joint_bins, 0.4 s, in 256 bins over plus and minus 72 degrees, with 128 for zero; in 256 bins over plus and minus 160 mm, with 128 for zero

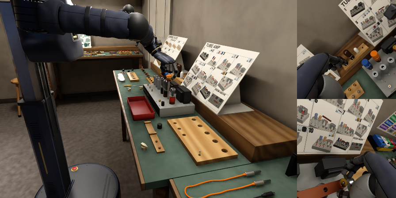R joints 84 1 -101 83 47 -98 117, 566 32 182, 9 -6 -99, 84 -54 11, 30, tips 15 24 124, 24 69 126, 6 70 126, -10 40 66, -21 39 59. L joints 33 74 -18 129 63 -84 43, 458 329 314, 0 0 -100, -100 0 0, 96, tips 15 12 123, 21 -106 124, 4 -106 125, -13 -107 122, -28 -104 102. Torso joints 790. Base. Camera 401 -915 450, 6 92 -38, 100 -6 0

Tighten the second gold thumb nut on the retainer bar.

134 157 122 152 118 191 67 81 128 128 128 128 128 128 128 128 128 128 128 128 128 128 128 128 128 128 128 128 128 128 255 128 128 128 128 128 128 128 128 128 128 128 128 128 128 128 127 128 128 128
